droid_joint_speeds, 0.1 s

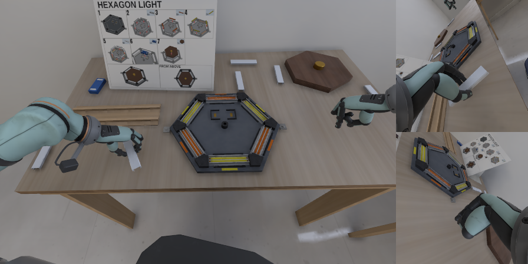R joints 54 76 -43 100 120 -69 -9, 516 -276 99, 0 -1 -100, 53 85 -1, 0, tips 18 37 67, 15 38 104, 5 37 62. L joints 2 72 1 137 97 -73 15, 352 265 60, 1 0 -100, -65 76 0, 21, tips 13 -23 104, 18 -56 105, 4 -57 105. Torso joints 230. Base. Head 12 46. Camera 143 17 494, 57 14 -81, 21 -98 -3

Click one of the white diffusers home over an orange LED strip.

[0.00, 0.00, 0.00, 0.00, 0.00, 0.00, 0.00, 1.00, 0.000, 0.000, 0.000, 0.000, 0.000, 0.000, 0.000, 0.000, 0.000, 1.08, -0.17, -0.92, -0.05, -0.03, -0.26, 0.24, 0.93, 0.000, 0.000, 0.000, 0.000, 0.000, 0.000, 0.000, 0.000, 0.000, -0.001, 0.000, 0.000, 0.00, 0.00, 0.00]
